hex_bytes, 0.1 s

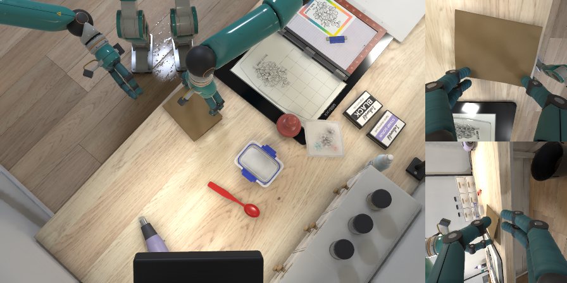R -165 1205 501, 64 35 -68, -24 94 26, 16, tips 0 -17 146, 12 16 147, -12 16 147. L 15 1202 485, 2 100 3, -74 -1 67, 85, tips 0 52 145, 12 -50 146, -12 -50 147. Camera 1995, 4 96 28, 100 -4 0

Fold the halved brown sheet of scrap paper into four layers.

800800801800800800DF98008008008008008008008008007F57FD85E800800800545800800800800800800800800800
